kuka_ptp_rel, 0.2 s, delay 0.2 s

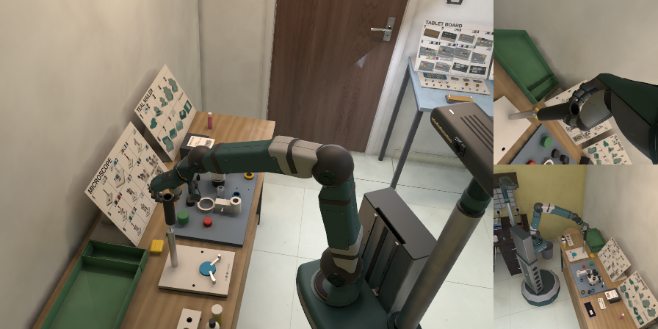R joints 42 8 106 26 -25, 465 -366 364, -10 -26 -96, 93 -38 1, 25, tips 15 27 124, 24 67 125, 6 67 125. Torso joints 660. Base. Camera 571 572 1321, -27 -70 -66, -94 33 4

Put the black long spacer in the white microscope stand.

PTP_REL {A1 0.04, A2 0.14, A3 0.18, A4 -0.31, A5 -0.02}
GRIP(10.6)
